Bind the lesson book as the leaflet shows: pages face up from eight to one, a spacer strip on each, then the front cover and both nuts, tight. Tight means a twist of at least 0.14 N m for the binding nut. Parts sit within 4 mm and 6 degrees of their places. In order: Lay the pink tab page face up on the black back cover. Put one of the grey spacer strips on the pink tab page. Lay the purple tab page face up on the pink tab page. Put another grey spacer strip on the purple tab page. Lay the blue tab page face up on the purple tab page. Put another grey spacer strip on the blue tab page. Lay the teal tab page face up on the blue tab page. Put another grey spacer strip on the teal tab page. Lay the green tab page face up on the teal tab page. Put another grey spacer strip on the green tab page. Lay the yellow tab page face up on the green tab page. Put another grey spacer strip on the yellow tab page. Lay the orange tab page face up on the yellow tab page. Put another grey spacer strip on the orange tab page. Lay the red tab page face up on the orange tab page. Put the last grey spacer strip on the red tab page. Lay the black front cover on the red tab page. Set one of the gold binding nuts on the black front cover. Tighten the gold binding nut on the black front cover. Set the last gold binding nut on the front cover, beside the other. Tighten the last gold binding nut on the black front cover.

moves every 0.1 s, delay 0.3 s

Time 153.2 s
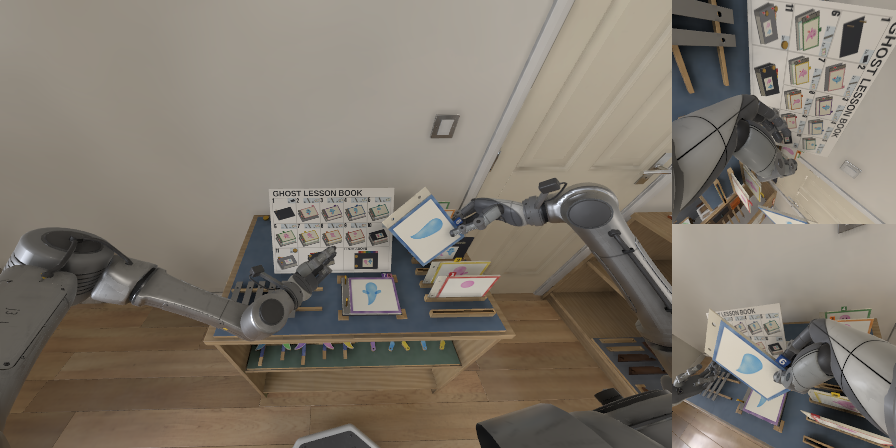C542 R574599353423561480489519598000t517543634i524559636m507558635r488555631e639603262 L496616352572469562508415448037t514476634i526423635m507423635r489457571e390573304 E488541

R483505508497499505500t498524490 L502494504510509512500
R483504509497500505500t498524490e488510514 L502495504510509512500
R483504509498500505500t498524490 L502494504510509513500
R483505508498500504500t498524490r501496498 L503493504510508513500
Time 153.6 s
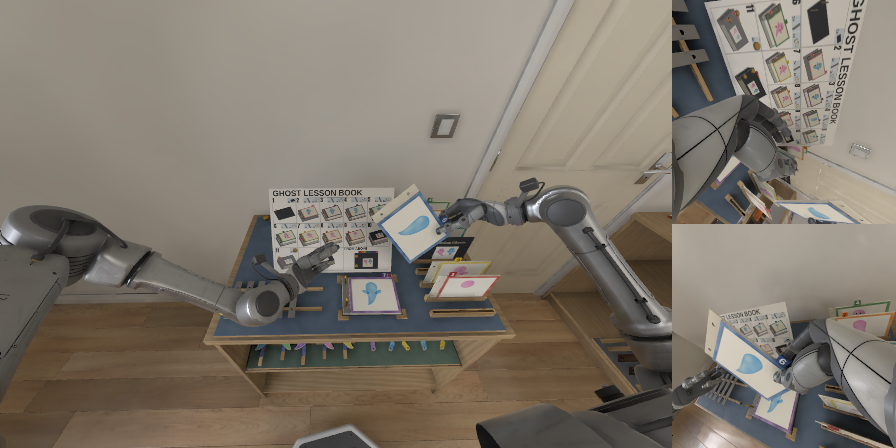C542 R567600357420555477487522597000t517543634i524559636m507558635r488555631e636606267 L497614353583475549515425436037t514476634i526423635m507423635r489457571e391564307 E488541

R483505507498500504500t498524490 L503494503510508512500
R483505507498500505500t498524490 L504494503510509512500
R484505507498500505500t498524490r500497498 L503494504510509512500
R485505506498500504500t498524490 L502494504509508511500e509479505
